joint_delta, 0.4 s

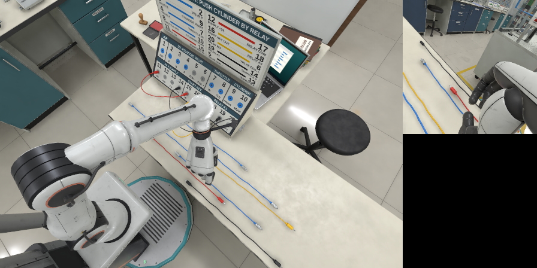R joints 7 22 102 -64 104 129, 494 -204 115, 6 -23 -97, -89 -45 5, 7, tips 24 46 155, 25 87 156, 9 62 105, -14 57 93, -31 56 85. Torso joints 474. Base. Camera 382 -278 892, 24 26 -93, 64 -76 -5

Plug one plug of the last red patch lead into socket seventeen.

R551515526509468623500t500500500i500500501m500500500r500500500l500500500
